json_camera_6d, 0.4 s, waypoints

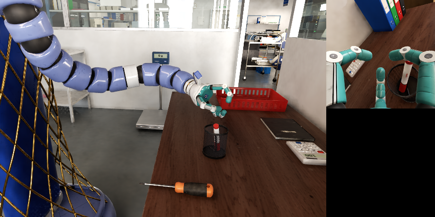R 207 0 740, 61 49 -63, -54 83 12, 35, tips 0 -26 133, 22 13 133, -22 13 133. Camera 427, 1 -94 -35
{"arm": {"position": [0.207, 0.000, 0.740], "rotation": [-0.580, -0.265, -0.770, -0.540, 0.833, 0.120], "gripper": 0.035, "thumb": [0.000, -0.026, 0.133], "index": [0.022, 0.013, 0.133], "middle": [-0.022, 0.013, 0.133]}}

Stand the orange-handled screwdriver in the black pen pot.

{"arm": {"position": [0.197, -0.019, 0.729], "rotation": [-0.726, -0.170, -0.667, -0.432, 0.867, 0.249], "gripper": 0.064, "thumb": [0.000, -0.040, 0.142], "index": [0.035, 0.020, 0.142], "middle": [-0.034, 0.020, 0.141]}}
